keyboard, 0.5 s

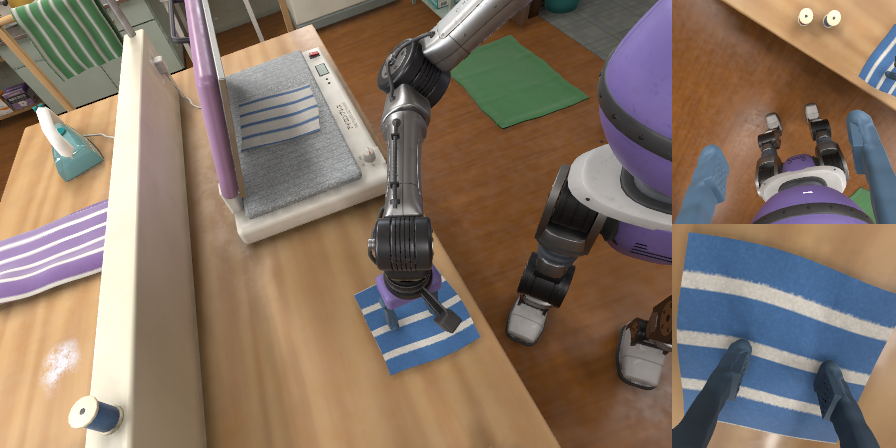R 0 638 277, 0 100 -1, -94 -1 -33, 56. L 262 266 75, 0 100 0, -88 0 47, 100. Camera 657, -16 79 59, 98 20 0

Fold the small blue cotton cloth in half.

R> d48 r7 w11 k1 e2 j2
